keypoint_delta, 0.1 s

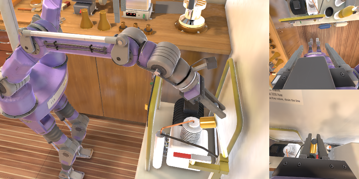R 249 521 452, 74 66 -15, -20 0 -98, 18. L -51 390 801, 0 100 0, -20 0 -98, 80. Camera 1677, 0 69 72, 100 0 0

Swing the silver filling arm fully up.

R502503499500499491503499508 L501500499499501501499500501
